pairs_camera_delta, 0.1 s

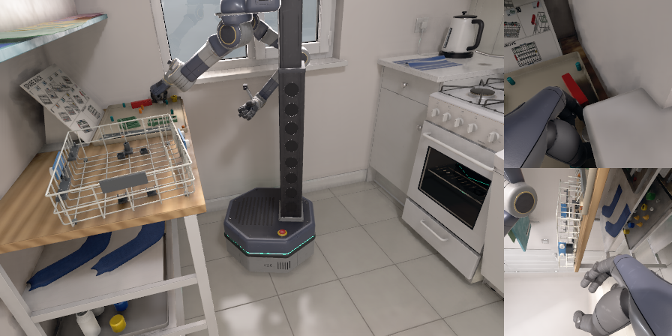R -13 -282 1426, 23 8 -97, -78 61 -13, 35, tips 15 22 124, 24 72 126, 7 72 125, -10 40 66, -22 39 59. L -497 -364 1666, -10 60 79, 96 -17 24, 12, tips 15 -28 124, 15 -66 125, 7 -45 63, -10 -42 56, -22 -42 51. Base. Camera 1328, -6 -86 -50

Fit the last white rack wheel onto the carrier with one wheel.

R: position x=+0 y=+0 z=+0 rotation rx=+0.1 ry=+0.0 rz=+0.0 grip=-1 thumb thumb_x=+0 thumb_y=+0 thumb_z=+0 index index_x=+0 index_y=+0 index_z=+0 middle middle_x=-1 middle_y=+0 middle_z=+0 ring ring_x=+0 ring_y=+0 ring_z=-1 little little_x=+0 little_y=+0 little_z=-1 | L: position x=+2 y=-7 z=-10 rotation rx=+0.0 ry=-0.1 rz=+0.1 grip=-12 thumb thumb_x=+0 thumb_y=-3 thumb_z=-1 index index_x=+1 index_y=+3 index_z=-1 middle middle_x=+0 middle_y=+0 middle_z=+1 ring ring_x=-1 ring_y=-1 ring_z=-1 little little_x=+0 little_y=+0 little_z=+0 | base forward=+0 left=+0 turn_left=+0.0
